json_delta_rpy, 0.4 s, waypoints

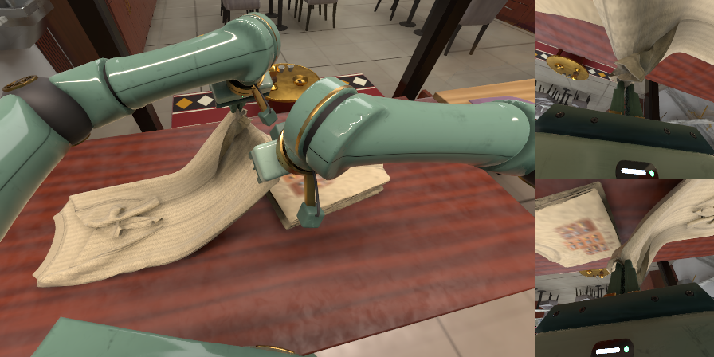R 416 36 247, 48 30 -83, -52 85 0, 3. L 588 148 245, 48 30 -82, -53 85 1, 4. Base. Head 8 52. Camera 145 11 556, 61 8 -79, 14 -99 0

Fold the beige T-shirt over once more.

{"right": {"position": {"x": -0.3, "y": -0.1, "z": 0.1}, "rotation": {"roll": 0.0, "pitch": 0.0, "yaw": 0.1}, "grip": 0.00}, "left": {"position": {"x": -0.3, "y": 0.0, "z": 0.2}, "rotation": {"roll": 0.0, "pitch": 0.0, "yaw": 0.1}, "grip": 0.02}, "base": {"forward": 18.2, "left": -41.9, "turn_left": -0.1}, "head": {"pan": -0.1, "tilt": 0.0}}
